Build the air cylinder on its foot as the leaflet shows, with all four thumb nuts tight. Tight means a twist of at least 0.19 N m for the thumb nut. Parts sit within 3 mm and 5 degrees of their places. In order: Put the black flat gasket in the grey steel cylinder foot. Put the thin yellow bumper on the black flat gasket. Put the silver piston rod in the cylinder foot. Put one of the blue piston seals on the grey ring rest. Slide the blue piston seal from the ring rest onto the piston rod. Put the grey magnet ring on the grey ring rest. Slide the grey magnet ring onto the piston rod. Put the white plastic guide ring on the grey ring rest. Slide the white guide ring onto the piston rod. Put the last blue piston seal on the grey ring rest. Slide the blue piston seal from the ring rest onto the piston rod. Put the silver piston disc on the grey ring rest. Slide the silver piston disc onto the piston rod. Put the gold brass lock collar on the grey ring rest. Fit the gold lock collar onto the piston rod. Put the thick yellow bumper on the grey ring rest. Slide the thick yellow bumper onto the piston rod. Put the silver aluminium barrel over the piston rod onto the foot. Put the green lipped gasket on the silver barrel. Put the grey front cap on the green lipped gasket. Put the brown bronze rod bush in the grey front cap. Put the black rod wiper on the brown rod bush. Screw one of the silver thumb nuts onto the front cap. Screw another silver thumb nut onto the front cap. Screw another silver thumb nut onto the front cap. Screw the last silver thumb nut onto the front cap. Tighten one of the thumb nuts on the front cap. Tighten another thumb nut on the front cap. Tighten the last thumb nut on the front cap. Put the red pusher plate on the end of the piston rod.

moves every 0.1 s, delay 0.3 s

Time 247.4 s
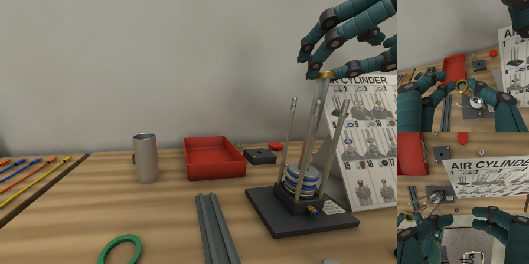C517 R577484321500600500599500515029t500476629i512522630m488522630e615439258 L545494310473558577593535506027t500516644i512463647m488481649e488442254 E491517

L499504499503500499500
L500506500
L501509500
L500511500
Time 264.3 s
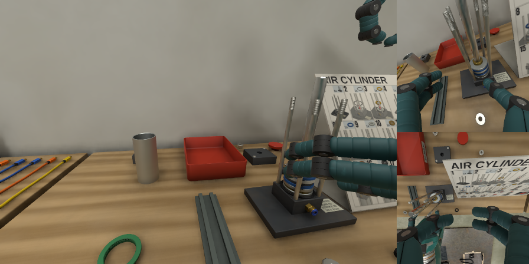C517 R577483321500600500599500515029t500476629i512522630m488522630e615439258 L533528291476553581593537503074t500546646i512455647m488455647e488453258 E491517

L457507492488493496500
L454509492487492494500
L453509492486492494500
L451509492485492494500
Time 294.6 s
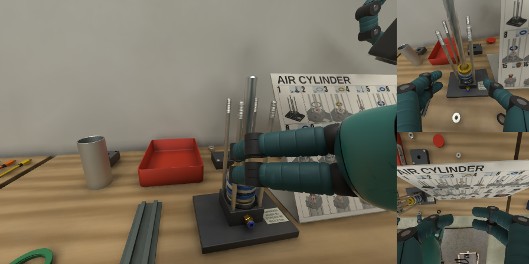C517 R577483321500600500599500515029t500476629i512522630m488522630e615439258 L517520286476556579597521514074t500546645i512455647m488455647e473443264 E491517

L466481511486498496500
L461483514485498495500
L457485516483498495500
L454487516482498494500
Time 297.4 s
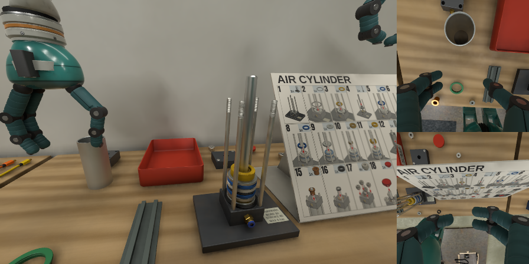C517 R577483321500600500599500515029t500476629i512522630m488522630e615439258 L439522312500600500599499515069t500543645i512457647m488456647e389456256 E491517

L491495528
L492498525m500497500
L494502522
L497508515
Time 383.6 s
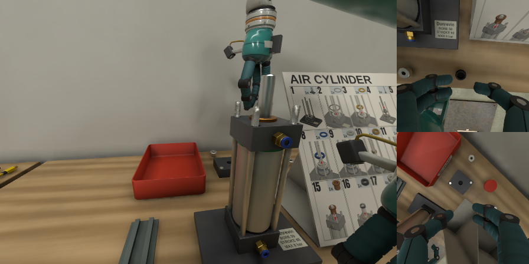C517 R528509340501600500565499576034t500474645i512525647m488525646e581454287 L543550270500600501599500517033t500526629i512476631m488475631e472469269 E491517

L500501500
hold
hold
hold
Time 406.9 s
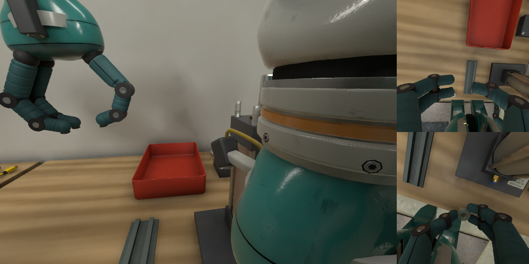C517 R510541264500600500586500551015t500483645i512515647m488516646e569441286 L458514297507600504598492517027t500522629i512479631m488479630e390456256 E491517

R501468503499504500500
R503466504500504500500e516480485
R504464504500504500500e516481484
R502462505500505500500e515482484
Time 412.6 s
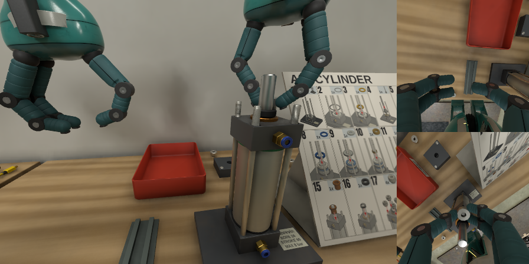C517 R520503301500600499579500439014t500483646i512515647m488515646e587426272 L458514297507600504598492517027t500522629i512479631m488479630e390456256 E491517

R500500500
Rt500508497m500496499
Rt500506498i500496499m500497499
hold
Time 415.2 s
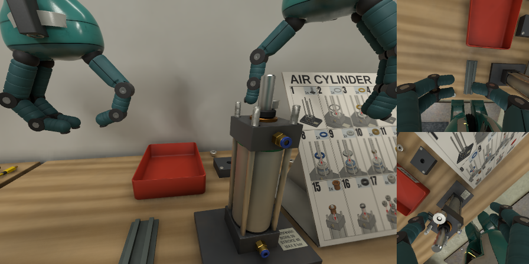C517 R531504296500600500581500442108t500432643i512557647m488558647e598427267 L458514297507600504598492517027t500522629i512479631m488479630e390456256 E491517

R509500489
R505500487t500502500
R500500486
R494500486
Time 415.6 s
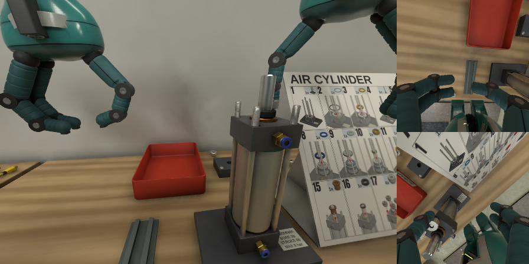C517 R536504295500600500581500441101t500440646i512557647m488558647e603428263 L458514297507600504598492517027t500522629i512479631m488479630e390456256 E491517

R490500487
R496500492
R504501499500499500500
R509501513t500499500
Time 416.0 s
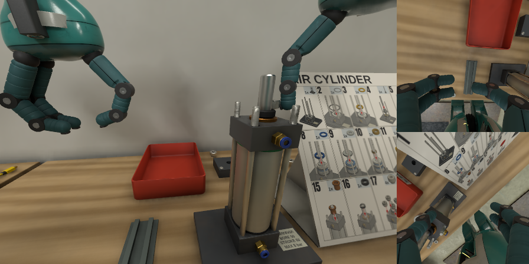C517 R536504289500600500581500441097t500443646i512557647m488558647e603428262 L458514297507600504598492517027t500522629i512479631m488479630e390456256 E491517

R507501526t500499500e497503505
R491501528e483498513
R475500521
R470499503
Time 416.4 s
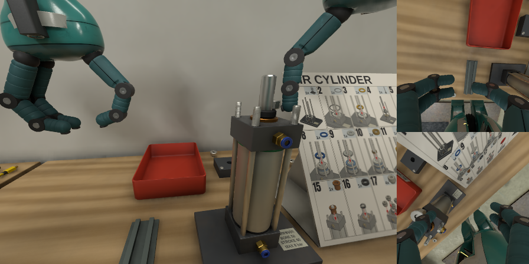C517 R538504292500600500581500442099t500442646i512557647m488558647e604429263 L458514297507600504598492517027t500522629i512479631m488479630e390456256 E491517

R476501486
R490500484
R503500491
R508500500
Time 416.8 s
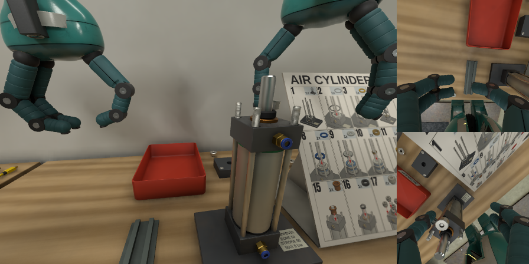C517 R528505297500600500581500442099t500441646i512557647m488558647e595427269 L458514297507600503598492517027t500522629i512479631m488479630e390456256 E491517

R509500507
R510500508
R511500506
R513500501t500503501
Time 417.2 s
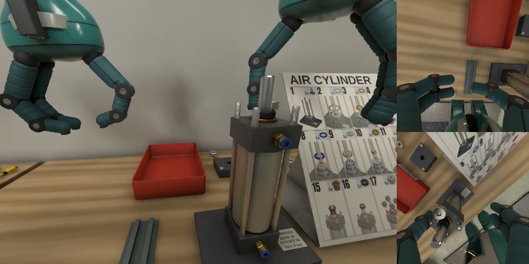C517 R529505294500600500582500442101t500439645i512557647m488558647e596427268 L458514297507600504598492517027t500522629i512479631m488479630e390456256 E491517

R514499498t500504501
R512500493
R509500489t500506501
R505500486t500506500
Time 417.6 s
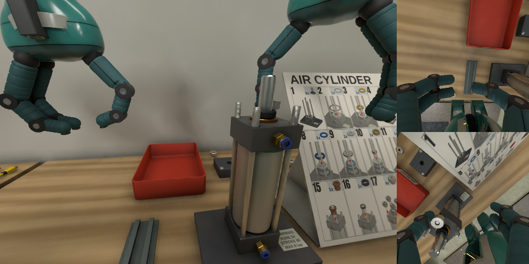C517 R533504296500600500581501442103t500437645i512557647m488558647e600429265 L458514297507600504598492517027t500522629i512479631m488479630e390456256 E491517

R501500485
R494500484t500504500e496494498
R490500486t500501500
R496500492
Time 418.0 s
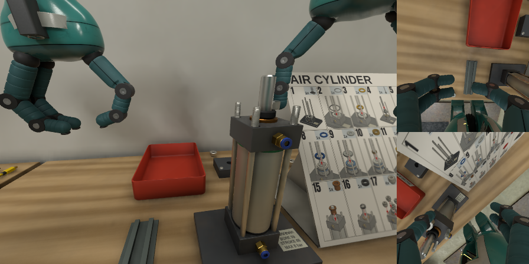C517 R537504292500600501580500440098t500442646i512557647m488558647e604429262 L458514297507600504598492517027t500522629i512479631m488479630e390456256 E491517

R505501499t500497500
R510501513t500497500
R508500525t500497500
R493500528
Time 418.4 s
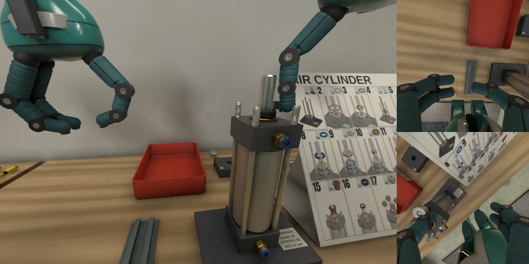C517 R535504288500600500581500442096t500444646i512557647m488558647e604427262 L458514297507600504598492517027t500522629i512479631m488479630e390456256 E491517

R476500521
R470500503
R474500486
R489500484
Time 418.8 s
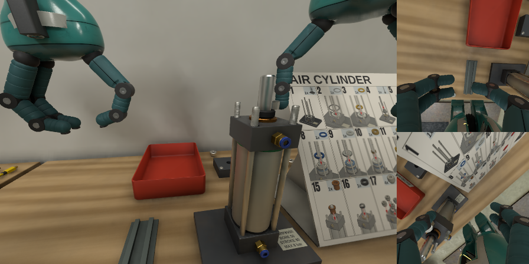C517 R535504297500600500581500442099t500441646i512557647m488558647e599428267 L458514297507600504598492517027t500522629i512479631m488479630e390456256 E491517

R502500491
R508500501e505498495
R508500507
R509499508
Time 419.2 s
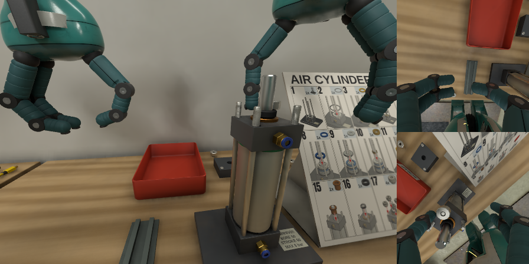C517 R527504294500600500581500442099t500441646i512557647m488558647e595427268 L458514297507600504598492516027t500522629i512479631m488479630e390456256 E491517

R512499506
R513500503
R513501499t500503501
R511501493
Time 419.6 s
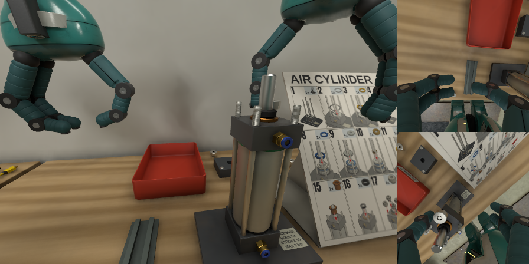C517 R531504296500600500581500442101t500439645i512557647m488558647e598427267 L458514297507600504598492517027t500522629i512479631m488479630e390456256 E491517

R508500489t500503500
R504501486t500504500
R500501484t500504500
R494501483t500504500
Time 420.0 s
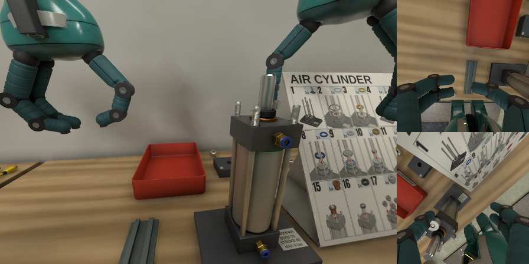C517 R536504295500600500581501441102t500439646i512557647m488558647e602428264 L458514297507600504598492517027t500522629i512479631m488479630e390456256 E491517

R490500484
R496499491t500498500
R504499496t500497500
R506500498t500497500
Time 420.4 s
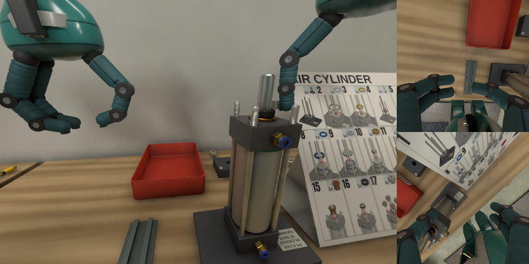C517 R536505289500600500580500441095t500445646i512557647m488558647e603428263 L458514297507600504598492517027t500522629i512479631m488479630e390456256 E491517

hold
hold
Rt500499500
hold
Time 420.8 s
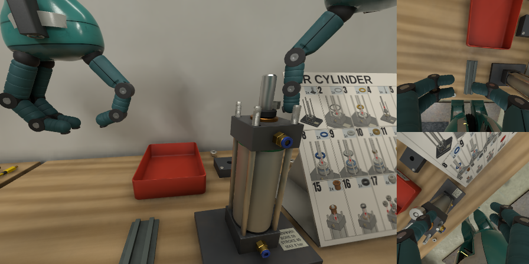C517 R536504287500600500581500442098t500442646i512557647m488558647e604428261 L458514297507600504598492517027t500522629i512479631m488479630e390456256 E491517

hold
R506500516
R508499531
R494500531e485500513
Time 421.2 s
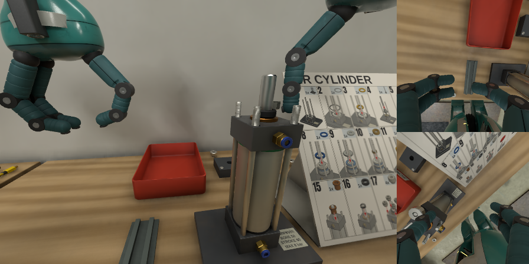C517 R536504287500600500581500442099t500441646i512557647m488558647e604428262 L458514297507600504598492517027t500522629i512479631m488479630e390456256 E491517

R477500520500499500500e474494517
R471500501
R476500485
R490500483
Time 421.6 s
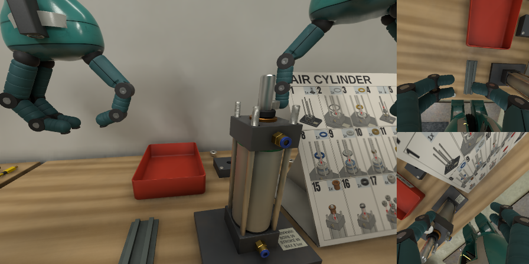C517 R535504298500600500581500442099t500441646i512557647m488558647e599428266 L458514297507600504598492517027t500522629i512479631m488479630e390456256 E491517

R503500491
R508500501
R508500507
R510500508
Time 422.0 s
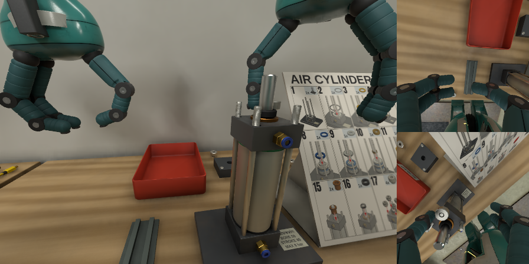C517 R528504294500600500582500443100t500440646i512557647m488558647e596427268 L458514297507600504598492516027t500522629i512479631m488479630e390456256 E491517

R512500506t500505501
R513500502
R512500498t500505501
R510500493
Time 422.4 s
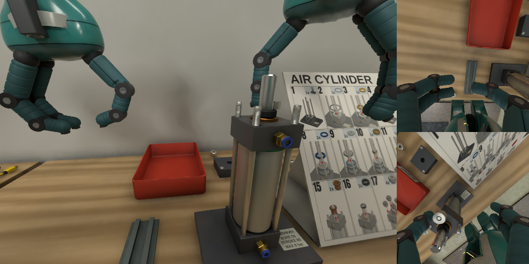C517 R531504296500600500582500443102t500438645i512557647m488558647e599428266 L458514297507600504598492517027t500522629i512479631m488479630e390456256 E491517

R508499490t500504500
R505499487
R501500486
R496501486t500501500
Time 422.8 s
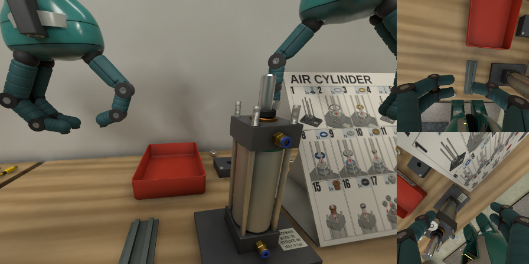C517 R536504295500600500582500442099t500441646i512557647m488558647e603429264 L458514297507600504598492517027t500522629i512479631m488479630e390456256 E491517

R493501488t500498500
R498500493t500497500
R506499499e503498495
R511500513
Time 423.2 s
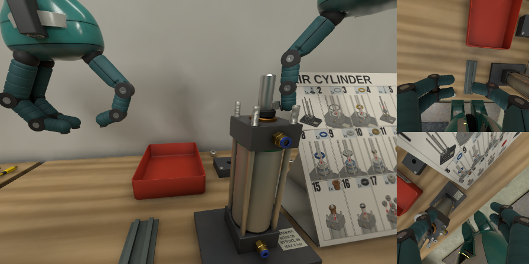C517 R536504289500600500582500442096t500444646i512557647m488558647e604428263 L458514297507600504598492517027t500522629i512479631m488479630e390456256 E491517

R508500526
R492501527
R475500521
R469500504
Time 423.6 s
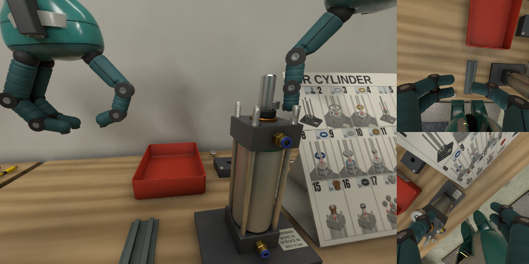C517 R538504292500600500582500442099t500442646i512557647m488558647e605429262 L458514297507600504598492517027t500522629i512479631m488479630e390456256 E491517

R474499488
R489499485
R503500491
R508501500
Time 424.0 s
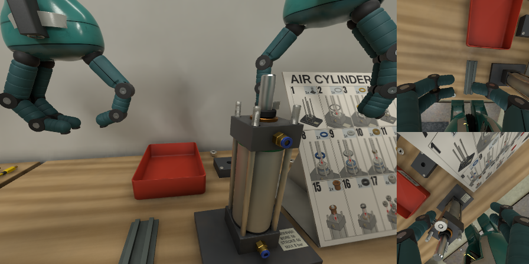C517 R529504297500600500582500442099t500442646i512557647m488558647e595427269 L458514297507600504598492517027t500522629i512479631m488479630e390456256 E491517

R508502507e503499497
R510501508e504500497
R511500505
R513500501t500503500
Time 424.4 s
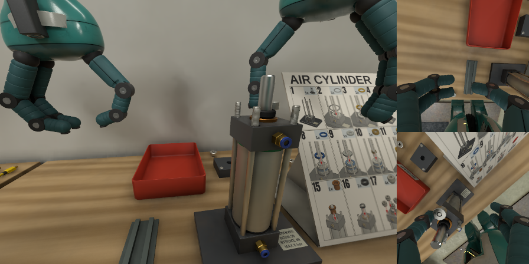C517 R529504295500600500582500443101t500439645i512557647m488558647e596427267 L458514297507600504598492517027t500522629i512479631m488479630e390456256 E491517

R513500498
R511500493
R508500490
R504499488
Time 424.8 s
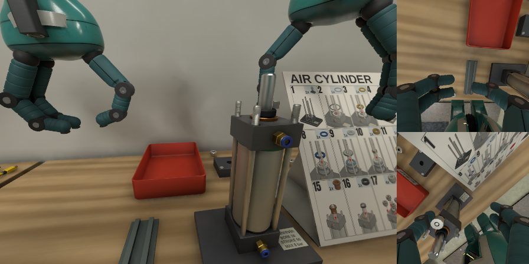C517 R534504297500600500582500442100t500440645i512557647m488558647e600428265 L458514297507600504598492517027t500522629i512479631m488479630e390456256 E491517

R500500487
R495499487
R492500488
R497500492t500498501
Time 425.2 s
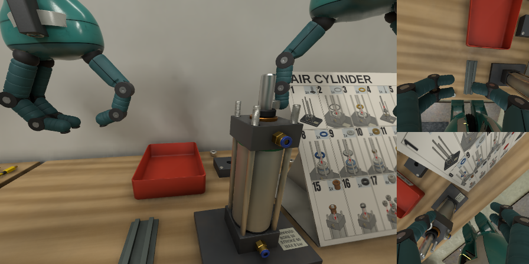C517 R537504293500600500581500442098t500442645i512557647m488558647e604428262 L458514297507600504598492517027t500522629i512479631m488479630e390456256 E491517

R505500498t500497500
R510500512t500497500
R507500525
R491500527e483498513
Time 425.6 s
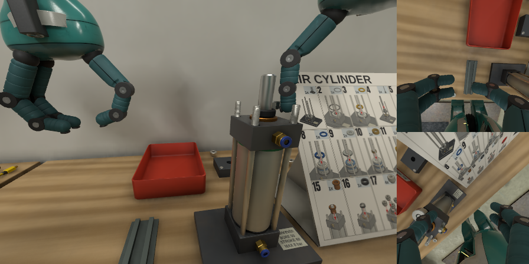C517 R536504289500600500582500442098t500442646i512557647m488558647e605428262 L458514297507600504598492517027t500522629i512479631m488479630e390456256 E491517

R475500520
R470499503
R476501487
R490500484
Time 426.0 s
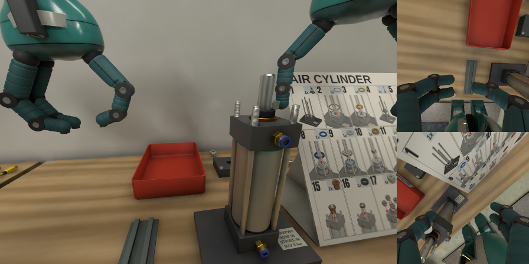C517 R535504298500600500582500442100t500441646i512557647m488558647e599428266 L458514297507600504598492517027t500522629i512479631m488479630e390456256 E491517

R503500490
R507500500
R507501507t500501500
R509501508t500503500
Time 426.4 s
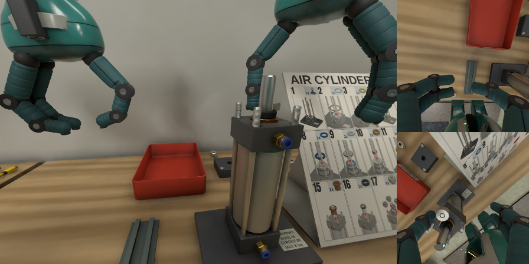C517 R528505294500600500582500443100t500440646i512557647m488558647e596427268 L458514297507600504598492517027t500522629i512479631m488479630e390456256 E491517

R512501506t500504500
R513500501t500504500
R513500498
R510500493t500504501
